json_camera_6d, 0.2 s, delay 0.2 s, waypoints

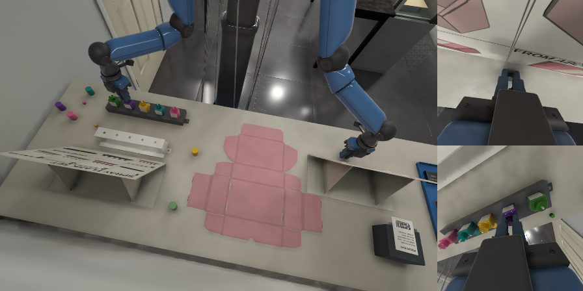R -412 -213 881, -6 44 90, -90 -40 14, 13. L 581 44 923, -6 43 90, -98 -18 3, 13. Base. Camera 827, 6 -44 -90
{"right": {"position": [-0.412, -0.213, 0.881], "rotation": [-0.422, 0.804, -0.419, -0.905, -0.403, 0.137], "gripper": 0.013}, "left": {"position": [0.581, 0.044, 0.923], "rotation": [-0.174, 0.883, -0.437, -0.983, -0.181, 0.026], "gripper": 0.013}, "base": [0.000, 0.000, 0.000]}

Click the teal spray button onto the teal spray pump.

{"right": {"position": [-0.412, -0.213, 0.881], "rotation": [-0.430, 0.799, -0.420, -0.901, -0.409, 0.144], "gripper": 0.007}, "left": {"position": [0.582, 0.038, 0.910], "rotation": [-0.181, 0.877, -0.445, -0.982, -0.187, 0.031], "gripper": 0.007}, "base": [0.000, 0.000, 0.000]}
